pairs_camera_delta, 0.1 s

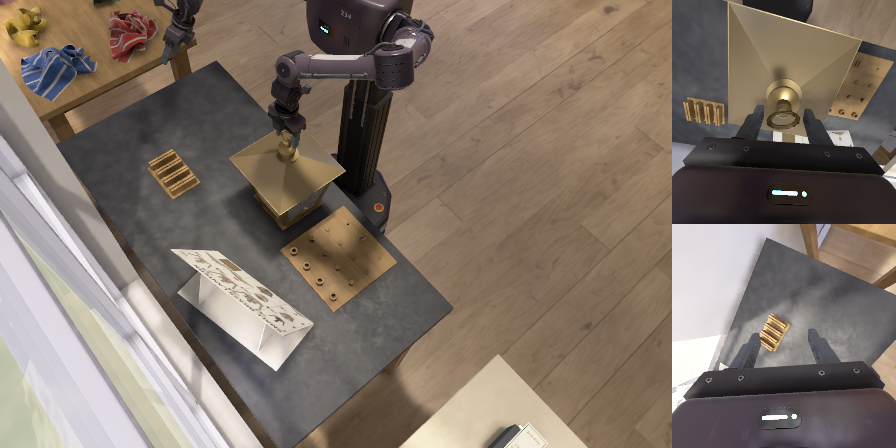R -533 -543 1769, -49 57 66, 22 -66 72, 69. L -148 -262 1675, -7 47 88, 74 61 -27, 57. Base. Camera 1725, 7 -47 -88

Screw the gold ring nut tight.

R: position x=+0 y=+0 z=+0 rotation rx=+0.1 ry=-0.1 rz=+0.0 | L: position x=+0 y=+0 z=-1 rotation rx=+1.8 ry=-13.0 rz=-24.1 | base forward=+0 left=+0 turn_left=+0.0
